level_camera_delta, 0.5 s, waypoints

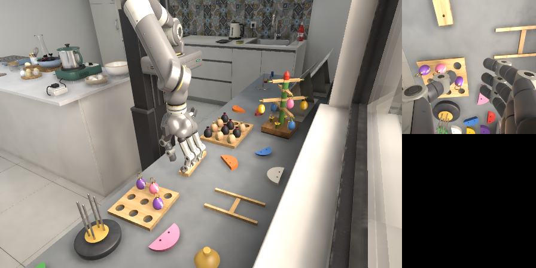R -85 481 714, 0 100 1, 82 1 -57, 48, tips 0 -37 176, 30 34 178, 0 34 178, -30 34 178. Base. Camera 1451, -2 48 88, 100 3 0

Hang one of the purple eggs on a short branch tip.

R434539452499474499501t500500500i500500500m500500500r500500500 B500500500
